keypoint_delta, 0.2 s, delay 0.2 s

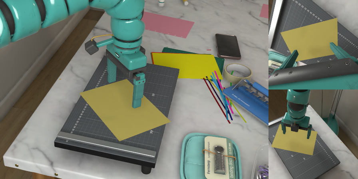R 12 581 806, 0 100 0, -53 0 85, 110. Camera 1428, 4 58 81, 100 -7 0

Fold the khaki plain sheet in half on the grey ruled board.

R501533496500501500500501500
